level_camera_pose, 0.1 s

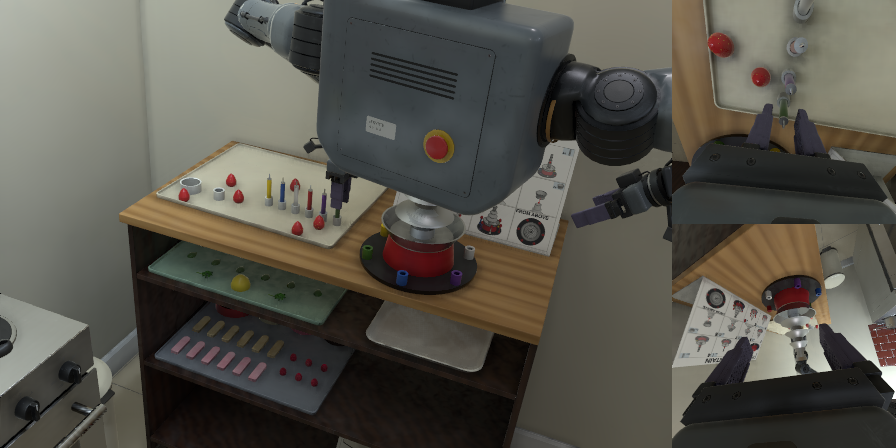R 542 591 1178, -58 64 50, -65 0 -76, 94. L 66 787 1533, 0 100 0, 41 0 91, 32. Base. Camera 861, 4 49 87, 100 -7 0
R635648544442564550435500424094 L517697633500600500541500591032 B500500500

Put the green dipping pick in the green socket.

L516698633500600500541500591032
